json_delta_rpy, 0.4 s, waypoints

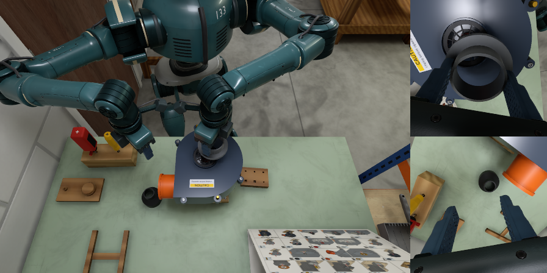R 381 -267 1070, 0 0 -100, 91 42 0, 54. L 425 -76 1057, -1 1 -100, -64 77 1, 62. Base. Camera 713 -201 1635, -47 17 -87, 34 94 -1

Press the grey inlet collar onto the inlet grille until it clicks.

{"right": {"position": {"x": 24.0, "y": -24.6, "z": -72.8}, "rotation": {"roll": -0.2, "pitch": -0.3, "yaw": -24.7}}, "left": {"position": {"x": 5.9, "y": -25.2, "z": -21.9}, "rotation": {"roll": -0.4, "pitch": -0.5, "yaw": 0.2}, "grip": 0.46}}
